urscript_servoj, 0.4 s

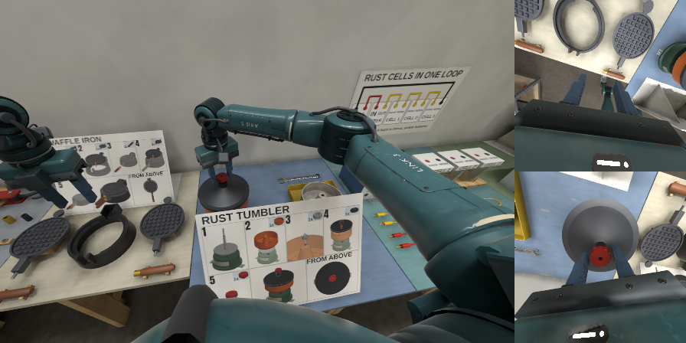R joints 86 10 -89 64 -94 89 -145, 553 -34 224, 1 0 -100, -33 94 -1, 43. L joints 116 51 -121 91 -74 80 34, 499 305 286, 0 0 -100, -1 -100 0, 50. Torso joints 462. Base. Head -16 41. Camera 110 -23 618, 73 -21 -66, -27 -96 0
servoj([1.5071, 0.1775, -1.5461, 1.1196, -1.6430, 1.5507, -2.5362]) # right
rq_move(156) # right
servoj([2.0283, 0.8855, -2.1104, 1.5898, -1.2866, 1.3916, 0.5963]) # left
rq_move(139) # left
set_torso([0.462])
set_base([0.000, 0.000, 0.0000])
set_head([-0.2778, 0.7146])

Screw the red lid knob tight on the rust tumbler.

servoj([1.5091, 0.1775, -1.5507, 1.1194, -1.6395, 1.5481, -2.7524]) # right
set_base([0.000, 0.000, 0.0002])
set_head([-0.2779, 0.7134])
